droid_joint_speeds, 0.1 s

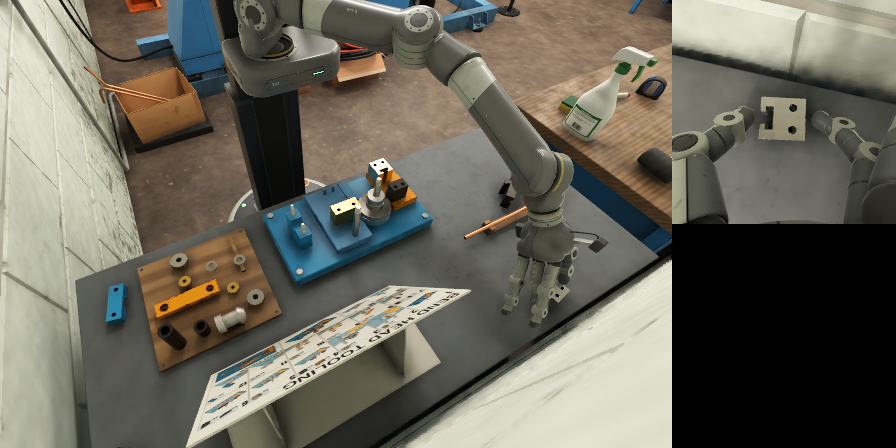R joints -44 88 -65 47 68 46 63, 903 311 42, 57 10 -82, 18 -98 0, 63, tips 0 -45 176, 30 122 160, 0 42 178, -30 122 160. Torso joints 838. Base. Camera 967 -287 729, -51 29 -81, 47 88 2

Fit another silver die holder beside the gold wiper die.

[0.00, 0.00, 0.00, 0.00, 0.00, 0.00, 0.00, 0.71, 0.000, 0.080, 0.000, 0.000, 0.000, 0.000, 0.000, -0.080, 0.000, 0.000, 0.000, 0.000, 0.000, 0.000, 0.000, 0.00]
